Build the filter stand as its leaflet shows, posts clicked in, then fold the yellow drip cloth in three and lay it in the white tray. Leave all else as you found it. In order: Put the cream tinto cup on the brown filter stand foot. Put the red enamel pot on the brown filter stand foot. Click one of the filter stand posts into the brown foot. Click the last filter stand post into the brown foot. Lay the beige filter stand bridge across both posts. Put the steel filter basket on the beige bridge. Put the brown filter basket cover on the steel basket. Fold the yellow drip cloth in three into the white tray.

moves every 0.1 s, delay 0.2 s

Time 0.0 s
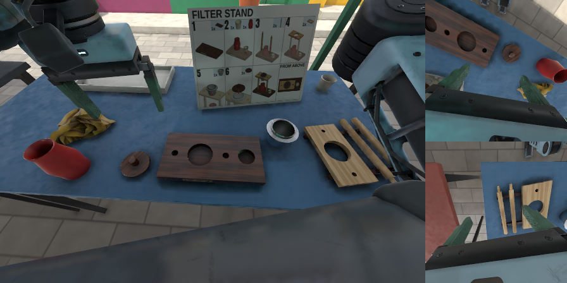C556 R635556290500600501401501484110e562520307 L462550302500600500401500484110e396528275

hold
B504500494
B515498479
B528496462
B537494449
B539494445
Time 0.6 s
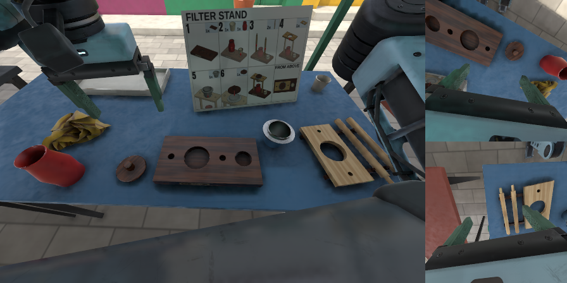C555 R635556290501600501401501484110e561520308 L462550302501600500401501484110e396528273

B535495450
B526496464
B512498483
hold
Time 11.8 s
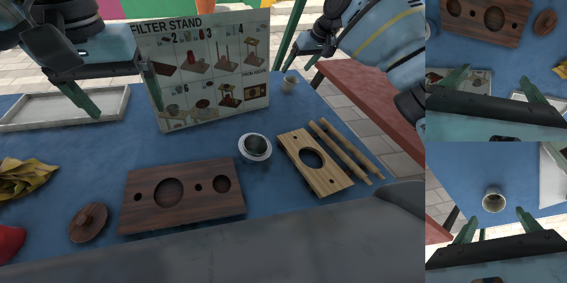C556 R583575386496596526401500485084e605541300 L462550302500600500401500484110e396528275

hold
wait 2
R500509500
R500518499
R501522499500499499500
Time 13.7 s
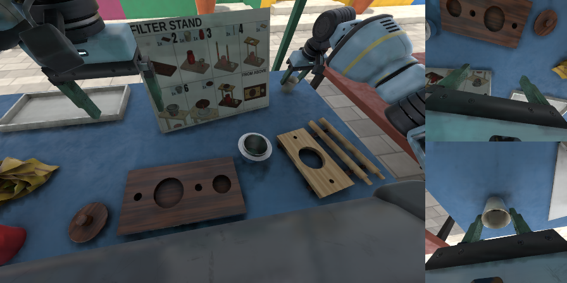C556 R583588386496597526401500484057e607548299 L462550302500600500401500484110e396528275

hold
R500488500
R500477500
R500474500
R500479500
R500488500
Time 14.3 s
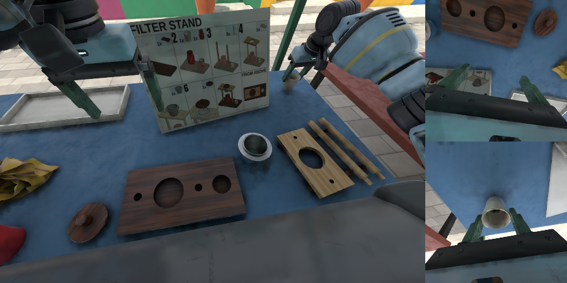C556 R583583386496597526401500484057e606545299 L462550302500600500401500484110e396528275

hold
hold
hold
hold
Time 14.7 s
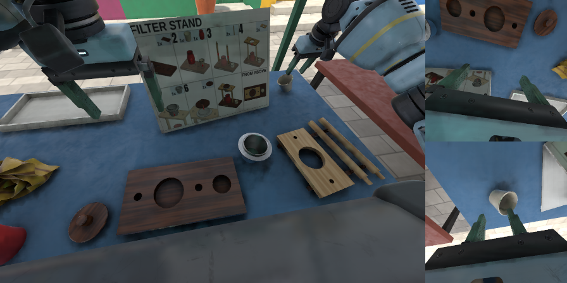C556 R583577386496597526401500484041e606543300 L462550302500600500401500484110e396528275

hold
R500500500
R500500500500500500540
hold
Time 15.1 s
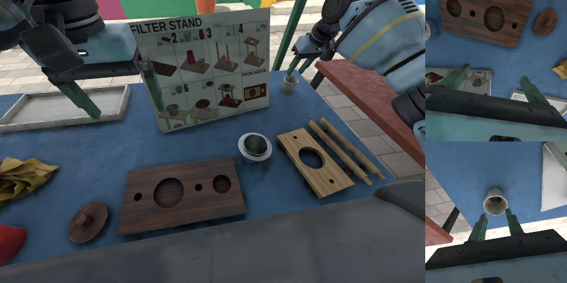C556 R583577386496597526401500484040e606543300 L462550302500600500401500484110e396528275

hold
hold
hold
hold
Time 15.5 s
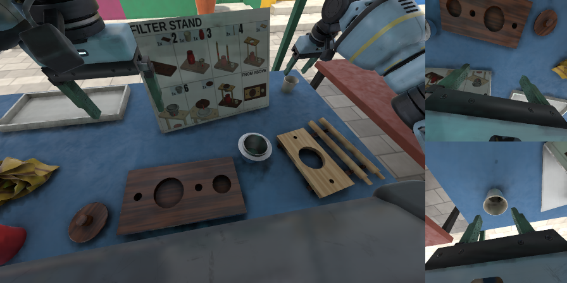C556 R583577386496597526401500484071e606543300 L462550302500600500401500484110e396528275

hold
R500505500
R499513500
R499519500
R499520500
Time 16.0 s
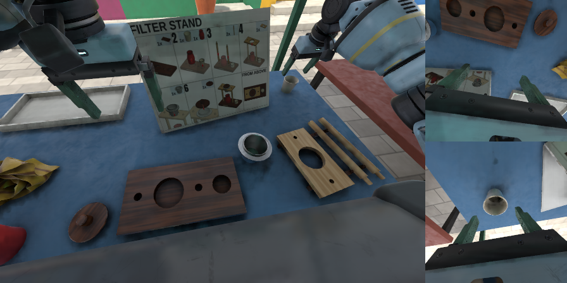C556 R583578386496597526401500484080e606543300 L462550302500600500401500484110e396528275

R500518500
R500514500
R500509499
hold
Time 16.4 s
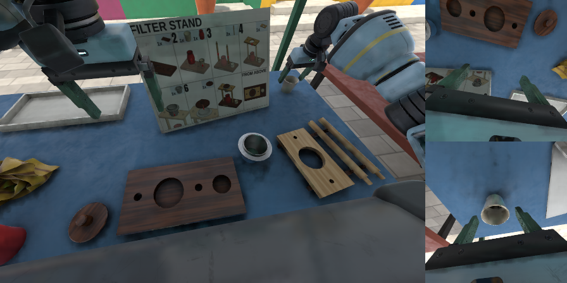C556 R583586386496597526401500484080e606547299 L462550302500600500401500484110e396528275

hold
R500500500500500500460
R500500500500500500460
R500500500500500500462
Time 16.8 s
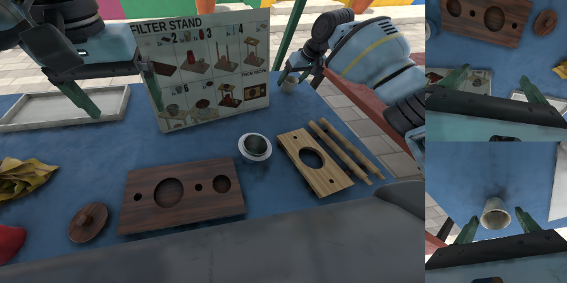C556 R583589386496597526401500484080e606549299 L462550302500600500401500484110e396528275

hold
hold
hold
R500488500
R500477501
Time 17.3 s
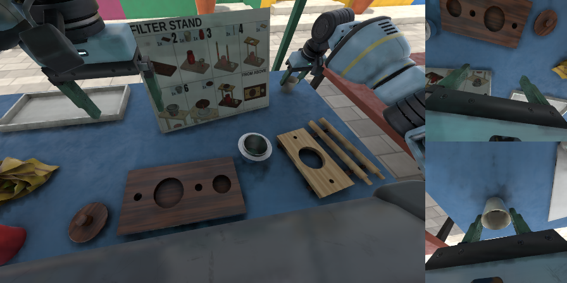C556 R583589386496597526401500484057e606549299 L462550302500600500401500484110e396528275

R499474501
R499480500
R500488500
hold
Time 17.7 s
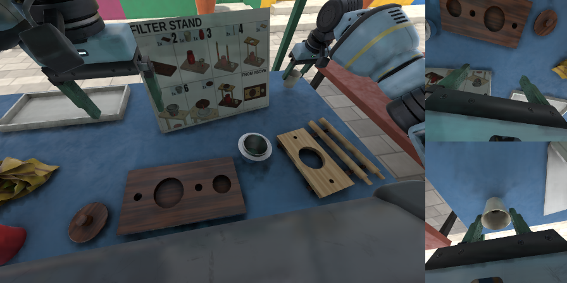C556 R583581386496597526401500484057e606545299 L462550302500600500401500484110e396528275

hold
hold
R500498500 L500498500
R500493500e498497500 L500494500e502499500
R500486500e496494500 L500488499e502493500
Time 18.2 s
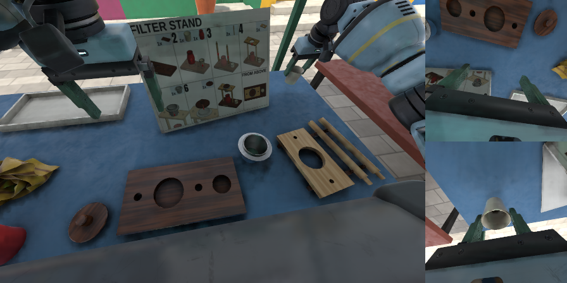C556 R583578386496597526401500484057e605544300 L462550302500600500401500484110e396528275

R500482500e494491500 L500483499e502487498
R500478499e493488500 L500478500501500500500e503481498
R500475500501500500500e494485500 L500476500e502478497
R500477500e494484500 L500478500e502478497
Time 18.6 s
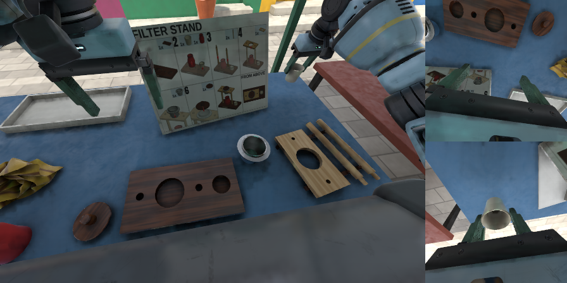C556 R583577387496597526401500484057e603545301 L462549302501600500401500484110e397528276

R501479500e495482499 L500480500e501479497
R500478500e495480499 L500478500e502478497
R500479500e495480499 L500479500e501479497
R500479500e494480499 L500479499e501479497
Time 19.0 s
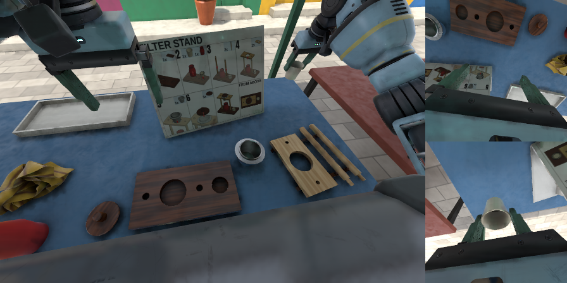C556 R582575389496596526401500484057e601547303 L461548305501600500401501484110e397528277

R500478500e494479499 L500478500e502478497
R499478500e494480499 L500479500e502479497
R500481500e495482498 L500482500501500500500e502482497
R500483500501501500500e495483498 L500484500e501484497
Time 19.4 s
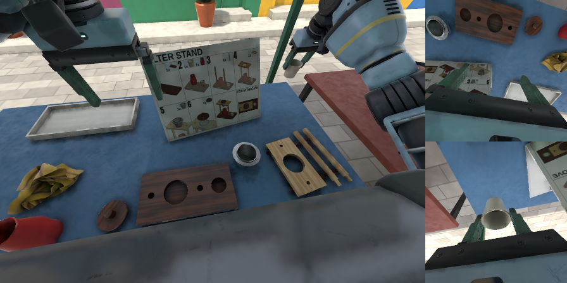C556 R582575392496596527401500484057e598547306 L461548308501600501401501484110e398528279

R500479500e494479497 L500480499e502480496
R500476500e492474497 L500477499e503476495
R500477500e490473497 L500478500e503477494
R500481500e489473497 L500480500e503479494
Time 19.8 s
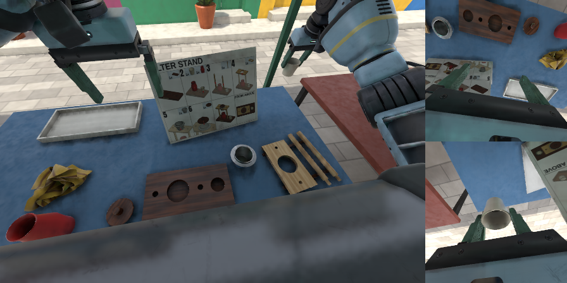C556 R581575396496596527401500485057e594548308 L460549311501600501401501484110e398529281

R500481500e488471496 L500480500e503479493
R500483500e484469495 L500482500e503478492
R500487500499500500500e479465495 L500486501e503480490
Re479469496 L500493501499500500500e503487492
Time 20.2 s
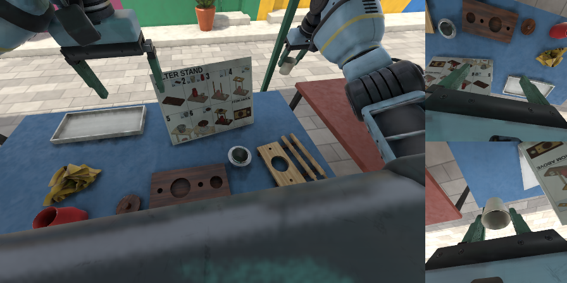C556 R580578402496596527401500485057e589547313 L459551317501600501401501484110e398530284

R500503500499500499500 L499500501498500500500
R500505501 L499503501
hold
hold
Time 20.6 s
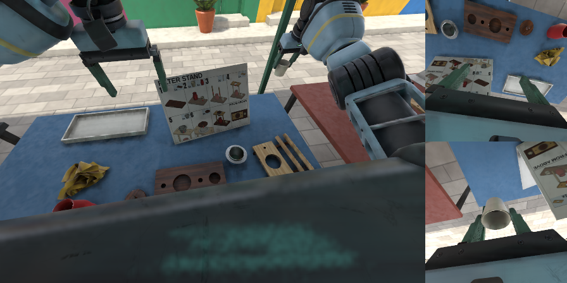C556 R579584409496596526401500484057e580544318 L458556325501600500401501484110e398533288

hold
R496498493500497500500
R491498487500495500500
R489499483500494501500
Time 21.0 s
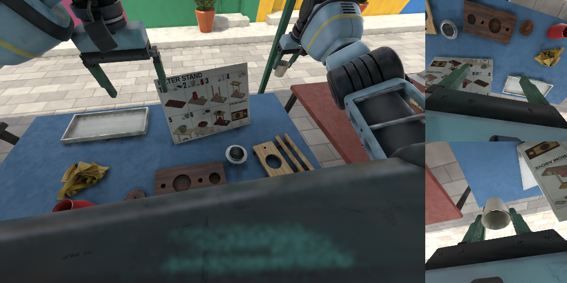C556 R579584408496597526401500484057e579544318 L458556324501600500401500484110e398533288

R484498477500492501500
R478498469500489500500e518530489
R474498464500487500500 L500499500
R472499460499485501500
